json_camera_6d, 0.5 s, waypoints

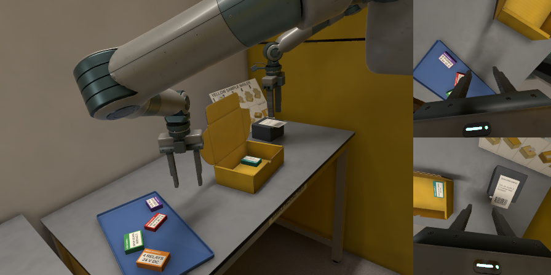R 300 -113 1282, 12 91 39, 59 -38 71, 61. L -58 140 919, 12 92 38, 99 -10 -8, 64. Base. Camera 584, -12 -92 -38
{"right": {"position": [0.300, -0.113, 1.282], "rotation": [-0.796, -0.143, 0.589, 0.594, -0.379, 0.710], "gripper": 0.061}, "left": {"position": [-0.058, 0.140, 0.919], "rotation": [0.040, -0.387, 0.921, 0.992, -0.099, -0.084], "gripper": 0.064}, "base": [0.000, 0.000, 0.000]}

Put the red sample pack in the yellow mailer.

{"right": {"position": [0.300, -0.113, 1.282], "rotation": [-0.795, -0.143, 0.589, 0.593, -0.380, 0.710], "gripper": 0.061}, "left": {"position": [-0.167, 0.193, 0.879], "rotation": [0.446, -0.389, 0.806, 0.887, 0.070, -0.456], "gripper": 0.058}, "base": [0.000, 0.000, 0.001]}
